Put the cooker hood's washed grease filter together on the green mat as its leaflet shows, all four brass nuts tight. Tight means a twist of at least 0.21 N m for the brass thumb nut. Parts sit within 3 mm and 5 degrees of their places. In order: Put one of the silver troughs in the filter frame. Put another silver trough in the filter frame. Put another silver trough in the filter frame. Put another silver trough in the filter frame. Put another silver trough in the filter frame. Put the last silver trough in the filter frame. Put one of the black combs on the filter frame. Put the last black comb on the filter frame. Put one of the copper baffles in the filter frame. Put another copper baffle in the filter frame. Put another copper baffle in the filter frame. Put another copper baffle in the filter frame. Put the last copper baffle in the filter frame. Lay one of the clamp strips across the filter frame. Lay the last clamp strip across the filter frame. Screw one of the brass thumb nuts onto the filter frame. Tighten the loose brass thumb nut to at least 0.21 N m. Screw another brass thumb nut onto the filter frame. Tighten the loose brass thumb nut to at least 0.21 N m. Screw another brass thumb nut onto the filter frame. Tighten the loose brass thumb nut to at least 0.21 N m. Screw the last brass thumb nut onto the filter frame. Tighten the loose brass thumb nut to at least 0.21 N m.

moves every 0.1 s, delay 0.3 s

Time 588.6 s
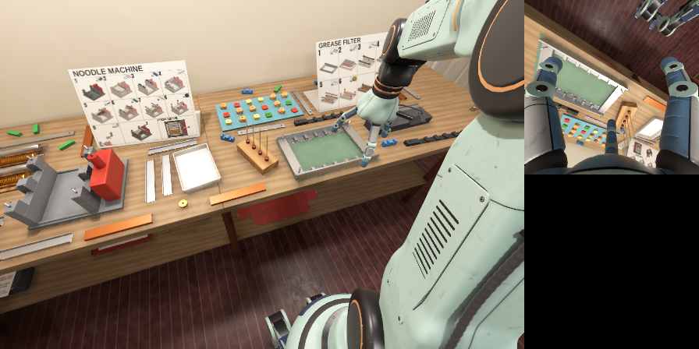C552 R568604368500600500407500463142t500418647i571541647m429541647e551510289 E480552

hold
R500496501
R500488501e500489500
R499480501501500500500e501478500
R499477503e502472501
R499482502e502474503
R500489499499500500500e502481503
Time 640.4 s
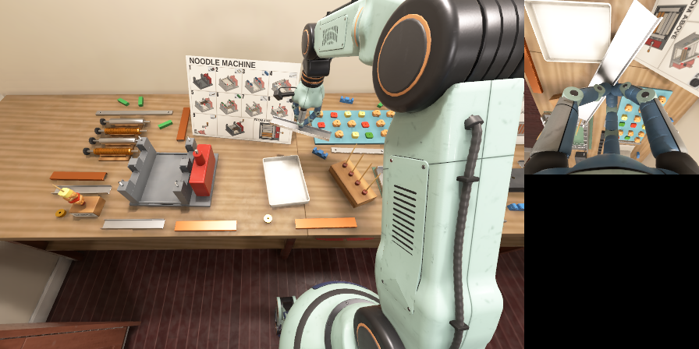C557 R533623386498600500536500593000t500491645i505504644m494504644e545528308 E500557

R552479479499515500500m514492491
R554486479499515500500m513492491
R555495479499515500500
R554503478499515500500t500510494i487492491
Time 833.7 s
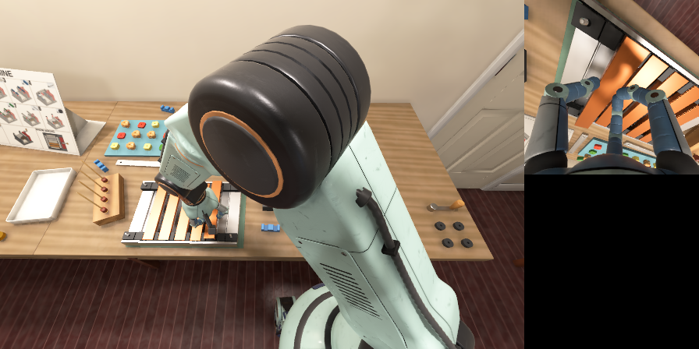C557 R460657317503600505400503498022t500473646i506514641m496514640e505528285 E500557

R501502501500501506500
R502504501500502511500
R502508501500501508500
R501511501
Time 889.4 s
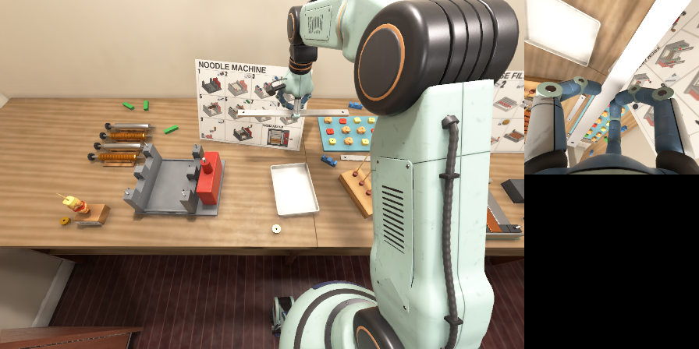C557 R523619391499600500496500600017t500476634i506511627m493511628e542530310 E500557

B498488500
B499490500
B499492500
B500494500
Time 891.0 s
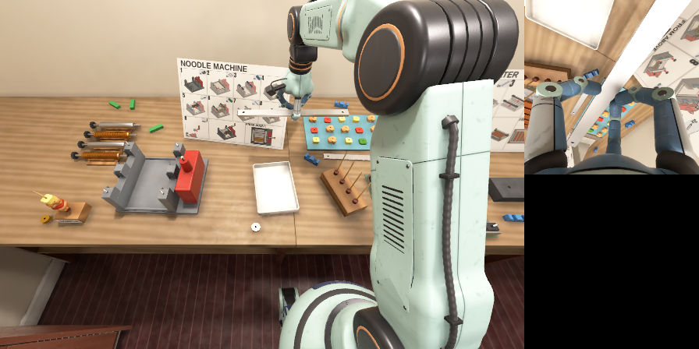C557 R523619391499600500496500600017t500476634i506511627m493511628e542530310 E500557

B499477501
B499476500
B499474500
B499472500
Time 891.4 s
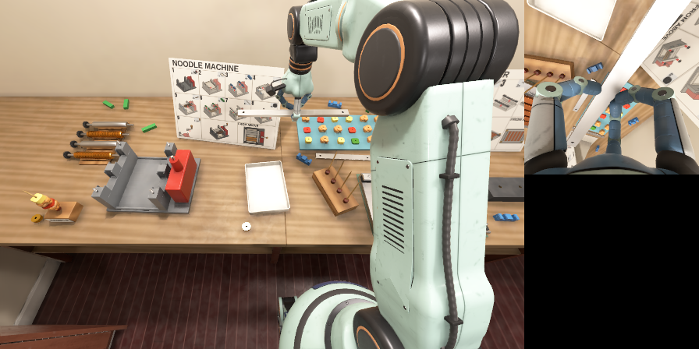C557 R523619391499600500496500600017t500476634i506511627m493511628e542530310 E500557

B499470501
B498469501
B498468500
B498465500
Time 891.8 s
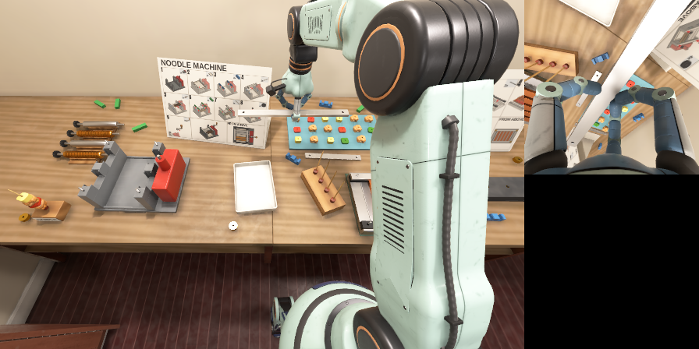C557 R523619391500600500496500600017t500476634i506511627m493511628e542530310 E500557

B498465500
B498464501
B498463501
B498462501
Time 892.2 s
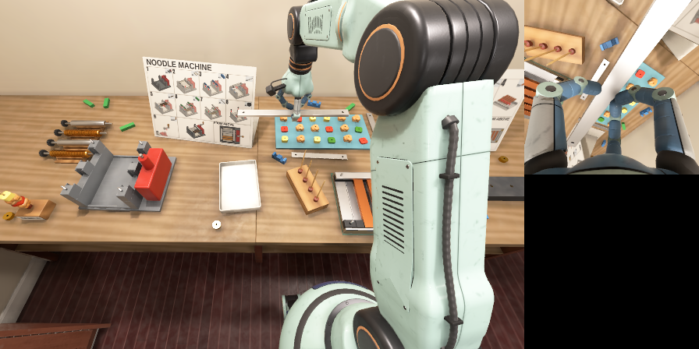C557 R523619391500600500496500600017t500476634i506511627m493511628e542530310 E500557

B498462500
B498461500
B498460501
B498460501
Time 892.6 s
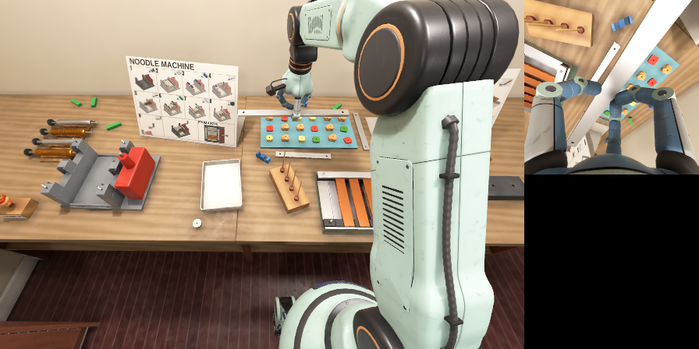C557 R523619391499600500496500600017t500476634i506511627m493511628e542530310 E500557

B498459500
B498460500
B498460501
B498459501
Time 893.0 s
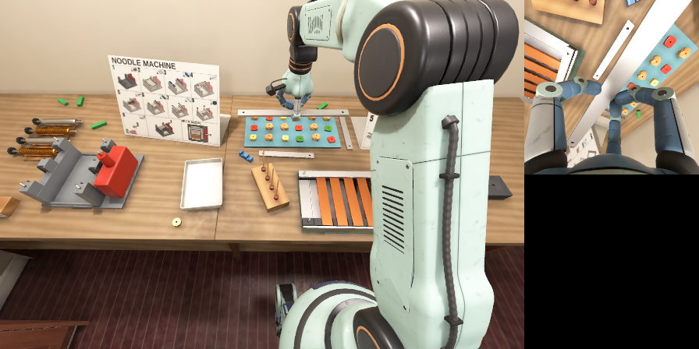C557 R523619391500600500496500600017t500476634i506511627m493511628e544530310 E500557

B498459501
B498461500
B498462500
B498461501
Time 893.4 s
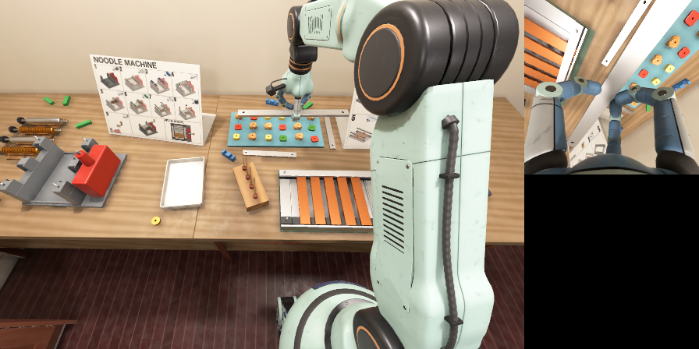C557 R523619391500600500496500600017t500476634i506511627m493511628e544530310 E500557

B498461501
B498462500
B499464500
B499465501
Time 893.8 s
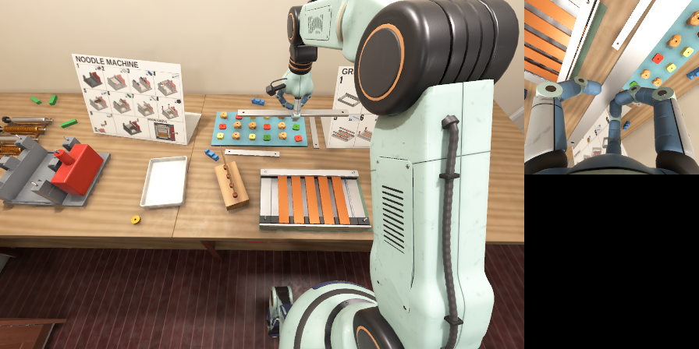C557 R523619391500600500496500600017t500476634i506511627m493511628e542530310 E500557

B498467501
B498468500
B498469500
B499472501
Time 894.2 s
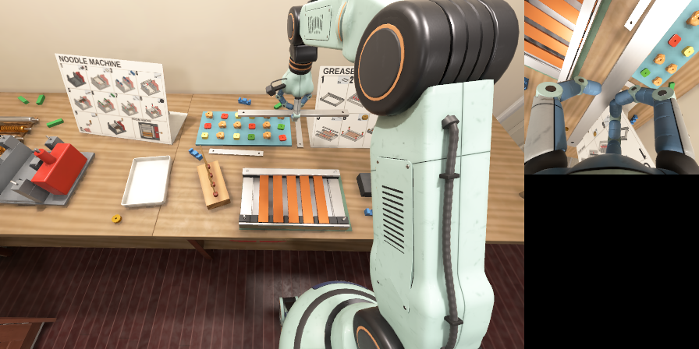C557 R523619391499600500496500600017t500476634i506511627m493511628e542530310 E500557

B499473501
B499475500
B499476500
B499477500
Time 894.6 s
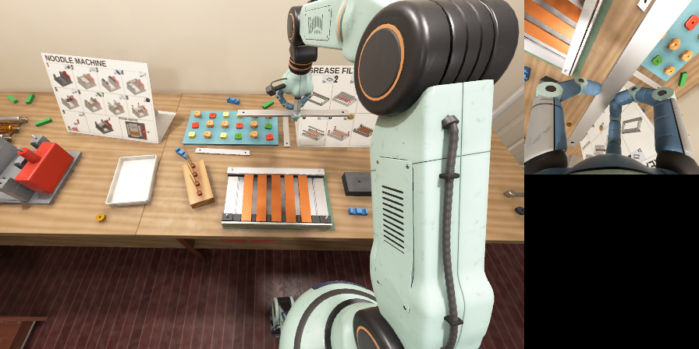C557 R523619391499600500496500600017t500476634i506511627m493511628e541530310 E500557

B499479500
B499482500
B499484501
B499486501
